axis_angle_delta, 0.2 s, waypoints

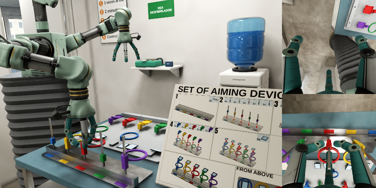R 290 -593 88, -2 -3 -100, -34 94 -2, 28, tips 0 -22 146, 19 11 146, -19 11 146. L 449 64 307, 0 0 -100, 0 -100 0, 142, tips 0 82 147, 71 -41 147, -71 -41 147. Base. Camera 455 -1375 407, 4 98 -21, 100 -6 -6

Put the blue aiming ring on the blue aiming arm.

right position: 0.0 0.0 0.6; gripper: 2.8; thumb: 0.0 0.0 0.0; index: -0.1 -0.1 0.0
left position: 0.0 0.0 0.0
base: 0.0 0.0 0.0
